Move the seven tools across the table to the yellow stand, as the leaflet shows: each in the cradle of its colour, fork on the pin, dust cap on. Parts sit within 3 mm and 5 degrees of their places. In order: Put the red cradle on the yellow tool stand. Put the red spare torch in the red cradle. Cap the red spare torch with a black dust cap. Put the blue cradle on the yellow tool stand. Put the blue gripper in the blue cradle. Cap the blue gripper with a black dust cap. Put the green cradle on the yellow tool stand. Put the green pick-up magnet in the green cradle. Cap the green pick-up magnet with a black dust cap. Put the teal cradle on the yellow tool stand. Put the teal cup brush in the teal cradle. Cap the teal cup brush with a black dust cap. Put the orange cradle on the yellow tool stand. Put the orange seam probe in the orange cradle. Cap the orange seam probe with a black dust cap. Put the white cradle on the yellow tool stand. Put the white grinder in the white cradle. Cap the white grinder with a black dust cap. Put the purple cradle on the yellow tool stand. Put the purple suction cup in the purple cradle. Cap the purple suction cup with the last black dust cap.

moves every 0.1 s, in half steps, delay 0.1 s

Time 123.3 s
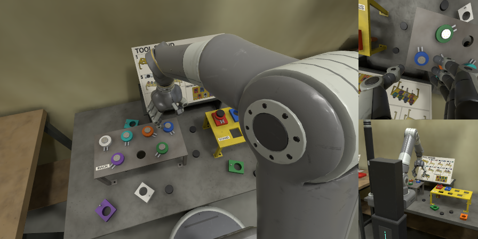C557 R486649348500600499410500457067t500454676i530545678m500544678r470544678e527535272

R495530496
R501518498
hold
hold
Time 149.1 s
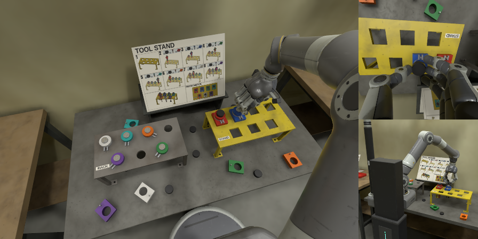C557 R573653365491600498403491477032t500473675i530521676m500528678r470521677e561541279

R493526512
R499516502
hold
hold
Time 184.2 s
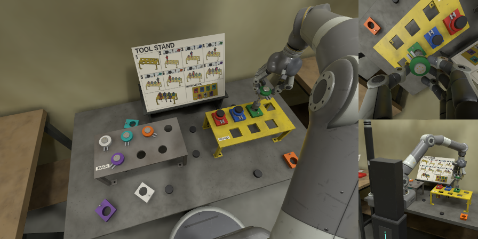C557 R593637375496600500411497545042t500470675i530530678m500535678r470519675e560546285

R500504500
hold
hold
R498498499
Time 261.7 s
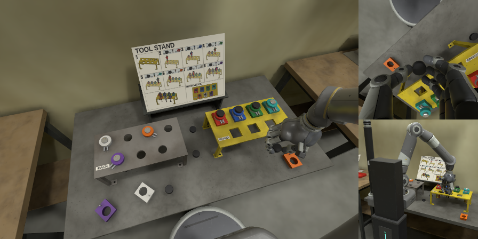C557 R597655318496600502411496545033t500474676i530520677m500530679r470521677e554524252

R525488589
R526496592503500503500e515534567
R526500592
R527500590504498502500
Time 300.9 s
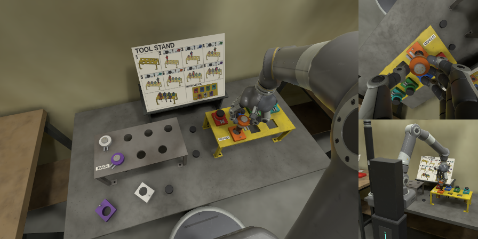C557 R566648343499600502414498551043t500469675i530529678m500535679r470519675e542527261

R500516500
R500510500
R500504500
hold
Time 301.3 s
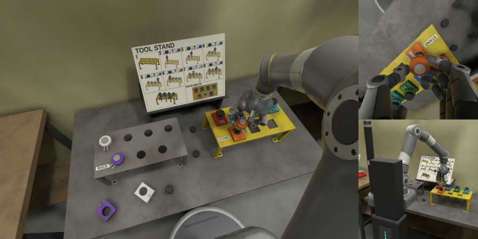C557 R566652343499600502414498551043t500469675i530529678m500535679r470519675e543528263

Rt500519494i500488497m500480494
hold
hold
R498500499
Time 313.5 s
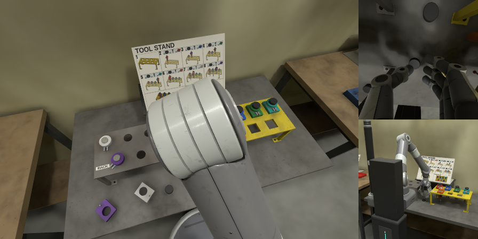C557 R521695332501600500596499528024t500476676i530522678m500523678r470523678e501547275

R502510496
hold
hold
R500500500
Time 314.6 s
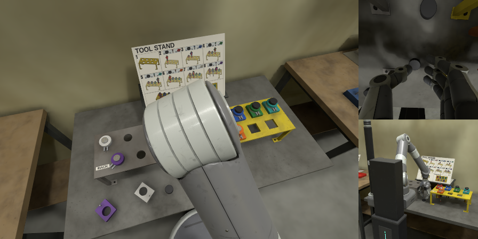C557 R521697331501600500597499525035t500470676i530528678m500528678r470528678e501549275

R493506495r500503500
R493506495499500502500
R495506496
R501508498
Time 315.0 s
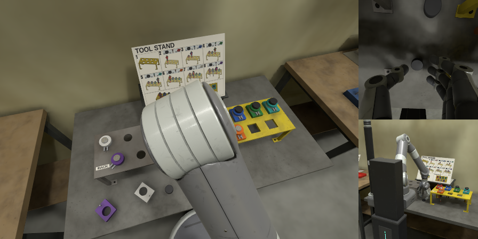C557 R519699330500600500597500525048t500463676i530535678m500535678r470535678e500549275

R500510500
R500510500
R500510500
R500508500
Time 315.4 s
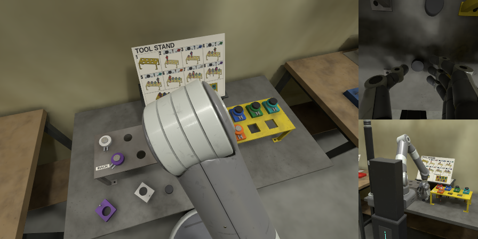C557 R519701329500600500597500524048t500463676i530535678m500535678r470535678e500550277

R500508500
R500508500
R500510500
R500510500
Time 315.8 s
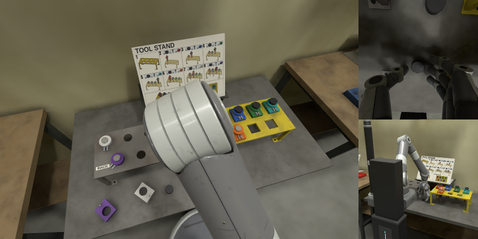C557 R519703329500600500597500524048t500463676i530535678m500535678r470535678e500551278

R501508498
R501506498
hold
R499502502
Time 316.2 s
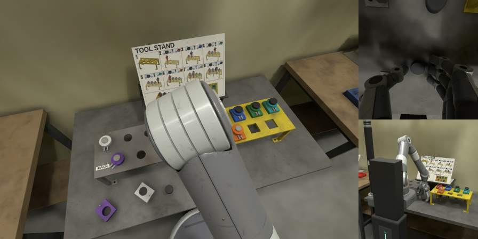C557 R519705329500600500597500525048t500463676i530535678m500535678r470535678e500552279

R499502502
R500504500
R500504500
R500504500
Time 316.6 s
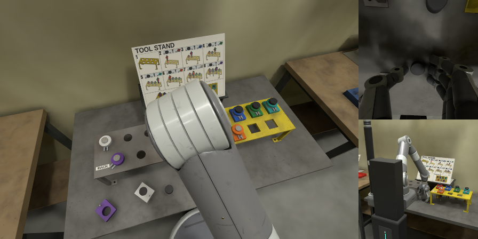C557 R519705329500600500597500525048t500463676i530535678m500535678r470535678e500553280

hold
R500500500
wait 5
Rt500505500i500495500m500495500r500495500
Rt500512500i500488500m500488500r500488500
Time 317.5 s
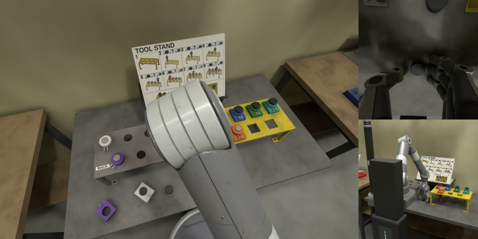C557 R519706329500600500597500524048t500463676i530535678m500535678r470535678e500553280

Ri500488500r500488500
Rt500503500i500498500m500498500r500498500
Rt500504498i500500499m500498499r500500499
Rt500507497i500500499m500496498r500500499
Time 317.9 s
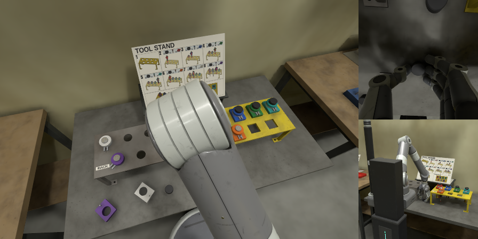C557 R519706329500600500597500524034t500471676i530525678m500528679r470525678e500553280

hold
Rt500507498i500496499m500493498r500496499
hold
Rm500492498
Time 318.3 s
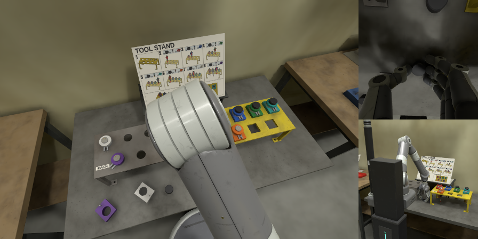C557 R519706329500600500597500525033t500473675i530525677m500529678r470525677e500553280

hold
R500498500m500491498
R502494501
R502490501503500499500
R502490501
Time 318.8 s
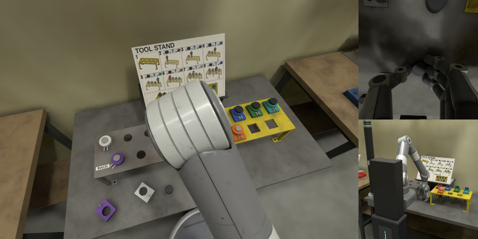C557 R519705329500600500597500524033t500473675i530523677m500529678r470522677e500552279

R502490501
R502490501
R504490502
R504490502
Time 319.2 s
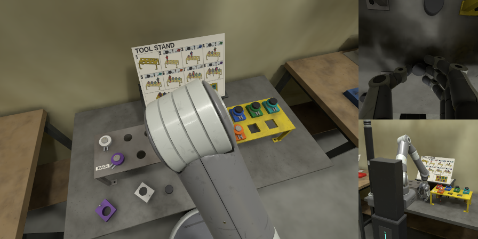C557 R519703330500600501597499524033t500473675i530522677m500529678r470522677e500551278

R503490503
R503490503
R503488503
R502488501
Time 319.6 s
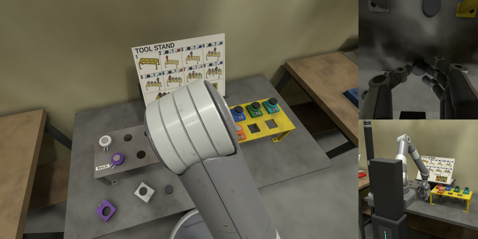C557 R520701330500600501597499524033t500473675i530522677m500529678r470522677e501550277

R502490501
R501490503
R503488503
R503488503
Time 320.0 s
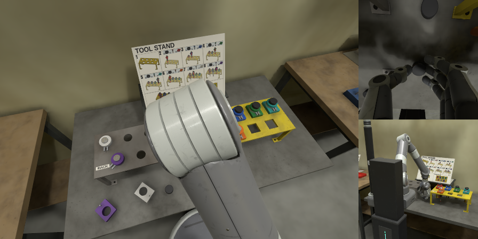C557 R520698331500600501597499524033t500473675i530522677m500529678r470522677e501548275

R503488503
R501490503500496500500
R499492502500488500500
R498494499498480499500
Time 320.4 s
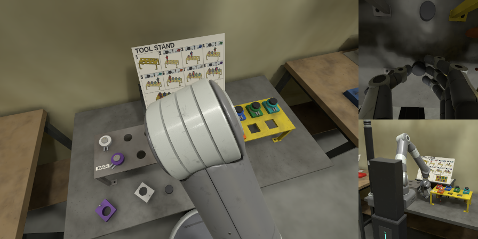C557 R521695332500600501597499526033t500473675i530522677m500529678r470522677e502547274

R498496499498472499500
R497496501500466500500
R499496502500468500500
R498496499500470500500
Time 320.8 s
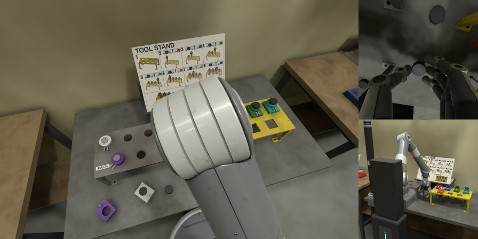C557 R520695331501600501591499542033t500473675i530522677m500529678r470522677e504546274

R498496499500470500500
R498498499500470500500
R498498499499470502500
R496496498499470502500
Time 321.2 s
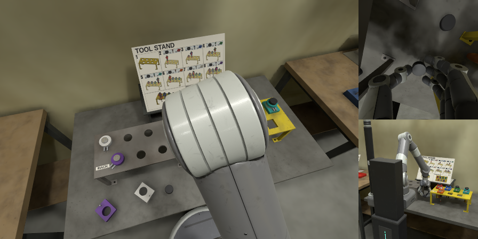C557 R520694331501600501576499565033t500473675i530522677m500529678r470522677e507544274

R498494499500472500500
R498496499500472500500
R498496499500470500500
R498494499500470500500
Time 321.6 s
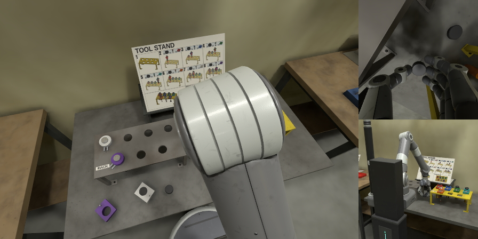C557 R519693331500600501562500579033t500473675i530522677m500529678r470522677e510543275

R496492498500470500500
R496490498500472500500
R498490499500478500500
R498490499500480500500
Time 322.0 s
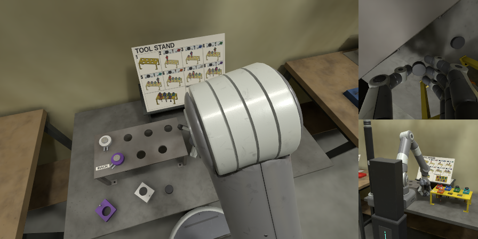C557 R519691331500600501539499592033t500473675i530522677m500529678r470522677e513541274

R498492499500484500500
R500496500
hold
hold
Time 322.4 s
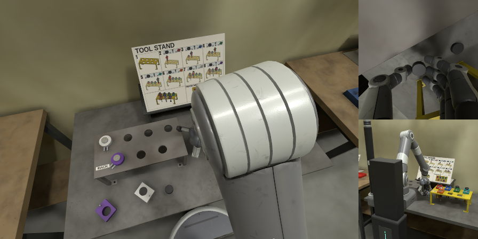C557 R518690331500600501529499596033t500473675i530522677m500529678r470522677e514540273

R500480500
R500458500
R500438500
R500426500500496500500t500505499m500490497
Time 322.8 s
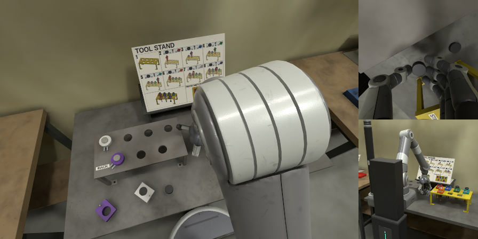C557 R518685331499600501529499596033t500473675i530522677m500529678r470522677e515537270

R500432500500484500500
R502444501499474502500
R502452501499470502500
R502452501500470500500
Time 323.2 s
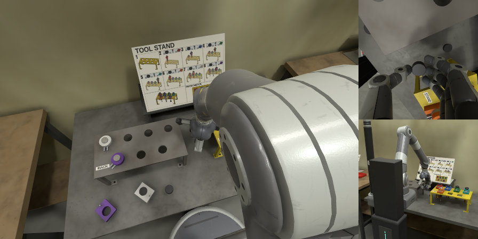C557 R518670331498600502518499598033t500472675i530522677m500528678r470522677e520531261

R504450502502468501500
R510452502502468501500
R518456503500470500500
R524460504500470500500
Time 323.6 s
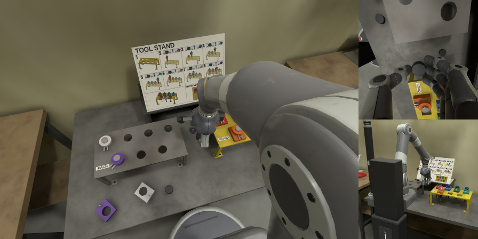C557 R520659331497600503493497600033t500472675i530522677m500528678r470522677e526526254

R534470508502470501500
R543478512502470501500
R547488512502470501500
R548498510502470501500
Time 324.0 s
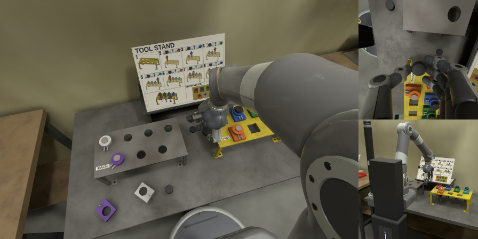C557 R527652332496600503470496595033t500472675i530522677m500528678r470522677e531524251

R548502510502470501500
R547502512502470501500
R545500513503470499500
R545500513503470499500
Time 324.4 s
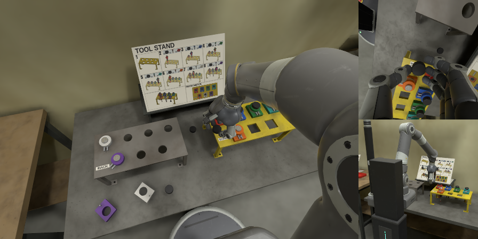C557 R536652334495600504451494587033t500472675i530522677m500528678r470522677e535525253

R545500511503468499500
R548500510504468500500
R548498510504470500500
R548498510502470501500
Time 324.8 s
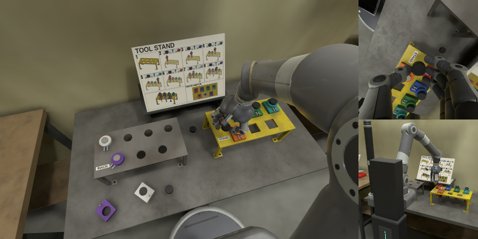C557 R548652337494600504429492570033t500472675i530522677m500528678r470522677e539525255

R547498512502470501500
R545502511504472500500
R543508507503478499500
R539516506503486499500e506510522
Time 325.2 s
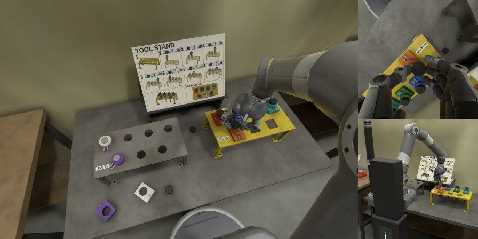C557 R558652340492600505416491553033t500472675i530522677m500528678r470522677e543526258

R524524506503492499500
R508528501
R503518499
hold
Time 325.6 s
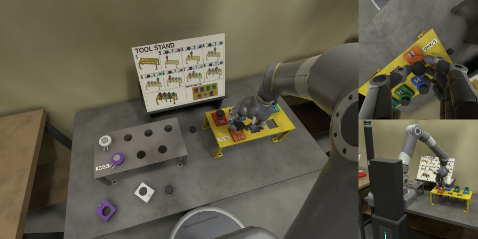C557 R564657341492600506411490544033t500472675i530522677m500528678r470522677e544528263

hold
hold
hold
R499502502498500499500
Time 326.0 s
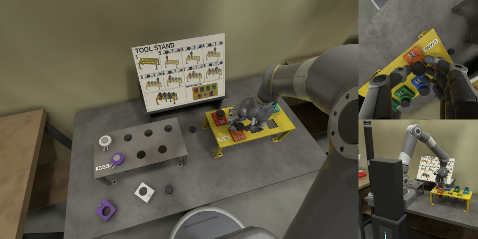C557 R564658341492600506411490545033t500472675i530522677m500528678r470522677e544528263

R497502501497500497500
R497502503496500494500
R497502503496500494500
R499504502496500494500
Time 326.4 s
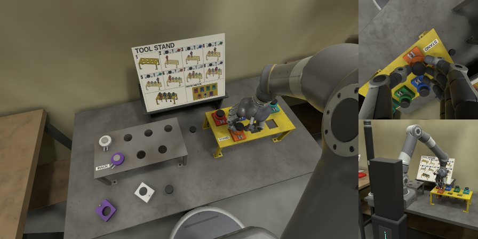C557 R564658341494600504411493545033t500472675i530522677m500528678r470522677e543529264

R499504502498500495500
hold
R500500500499500497500
hold
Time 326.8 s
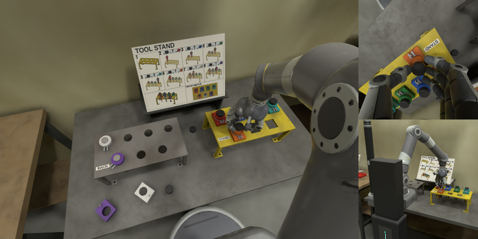C557 R564659341498600502411497545033t500472675i530522677m500528678r470522677e541529265

R500500500500500500500
hold
hold
R498502499
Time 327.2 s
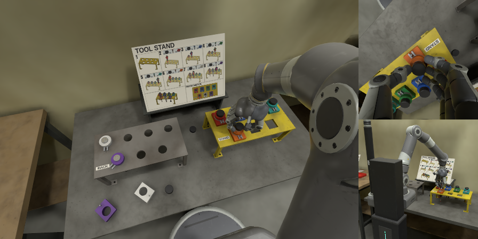C557 R564659341499600502411498545033t500472675i530522677m500528678r470522677e541530265

hold
R498504499
R500504500
R500504500
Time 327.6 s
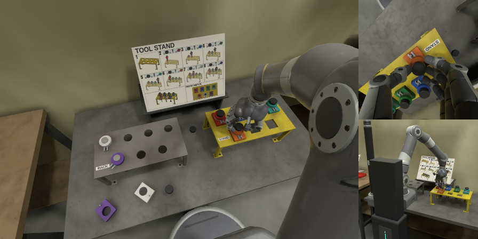C557 R564659341499600502411498545033t500472675i530522677m500528678r470522677e541530265

R500504500
R500504500
R500504500
R500506500
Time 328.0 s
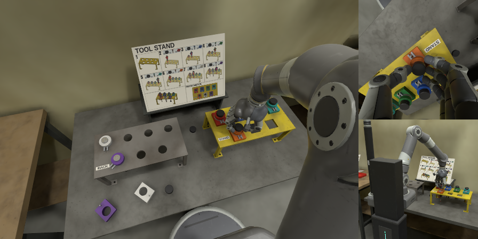C557 R564660341499600502411498545033t500472675i530522677m500528678r470522677e541530266

R500506500
R500504500
R500504500
R500506500
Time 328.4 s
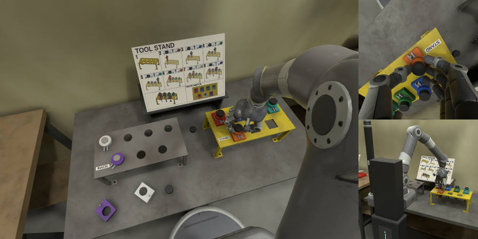C557 R564662341499600502411498545033t500472675i530522677m500528678r470522677e541530267

R500506500
R500506500
hold
R500500500
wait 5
Rt500504499m500494499
Rt500501500m500499500
Rt500499500i500501500m500501500r500501500
Rt500497500i500503500m500502500r500503500
Rt500496500i500504500m500503500r500504500
Rt500494500i500508500m500505500r500508500
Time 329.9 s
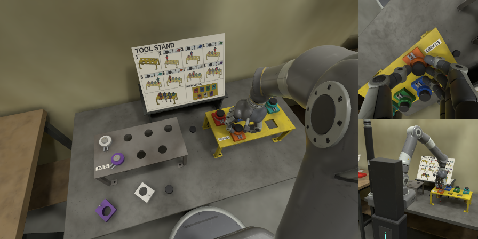C557 R564662341499600502411498545035t500471675i530523677m500530678r470523677e541530267

Rt500494500i500508501m500506500r500509501
Ri500507501m500503500
Ri500505501r500505501
hold
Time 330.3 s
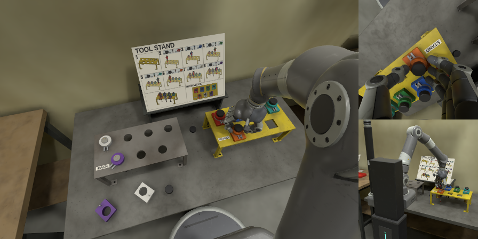C557 R564662341499600502411498545047t500465675i530531677m500535678r470532677e541531267

hold
hold
R502492501t500493500i500507500m500506500r500507500
R502484501t500485500i500515500m500514500r500515500
R500474500m500513500
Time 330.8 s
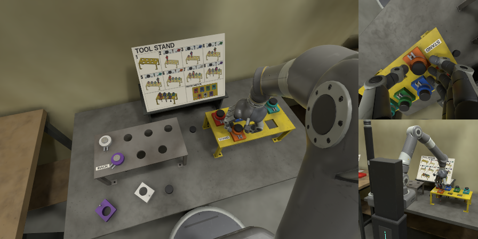C557 R564661341499600502411498545052t500462675i530537678m500537678r470537678e541530267

R499468497i500509500r500509500
R491464492
R476466485500498500500
R451480472500490500500
